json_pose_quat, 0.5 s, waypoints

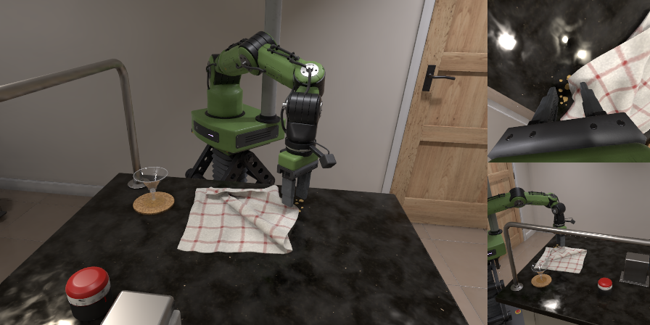R 165 514 930, 0 -1 -100, 99 10 0, 44. Camera 683 976 1340, -55 -72 -42, -79 61 1
{"arm": {"position": [0.165, 0.514, 0.930], "rotation": [0.003, 0.669, 0.743, -0.001], "gripper": 0.044}}

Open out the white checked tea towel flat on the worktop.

{"arm": {"position": [0.165, 0.514, 0.918], "rotation": [0.002, 0.671, 0.742, 0.001]}}
